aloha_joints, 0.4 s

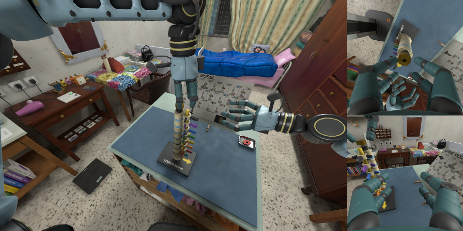R joints 56 88 -56 128 137 -24 40, 475 -163 300, 52 81 -27, 84 -54 0, 62, tips 19 -39 131, 19 39 131, -19 39 131, -19 -39 131. L joints 144 12 -118 82 -34 84 64, 431 4 373, 0 -9 -100, 99 15 -2, 31, tips 19 25 129, 19 -22 129, -19 -22 129, -19 22 129. Torso joints 707. Base. Camera 135 6 583, 73 8 -68, 11 -99 0
[2.506, 0.207, -2.064, 1.430, -0.592, 1.471, 1.119, 0.28, 0.019, 0.025, 0.129, 0.019, -0.022, 0.129, -0.019, -0.022, 0.129, -0.019, 0.022, 0.129, 0.972, 1.542, -0.981, 2.231, 2.384, -0.417, 0.693, 0.55, 0.019, -0.039, 0.131, 0.019, 0.039, 0.131, -0.019, 0.039, 0.131, -0.019, -0.039, 0.131, 0.707, 0.000, 0.000, 0.000]

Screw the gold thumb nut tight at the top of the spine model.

[2.524, 0.117, -2.107, 1.387, -0.584, 1.502, 1.280, 0.39, 0.019, 0.030, 0.131, 0.019, -0.030, 0.131, -0.019, -0.030, 0.131, -0.019, 0.030, 0.131, 0.973, 1.542, -0.981, 2.233, 2.382, -0.417, 0.695, 0.56, 0.019, -0.039, 0.131, 0.019, 0.039, 0.131, -0.019, 0.039, 0.131, -0.019, -0.038, 0.131, 0.707, 0.000, 0.000, 0.000]
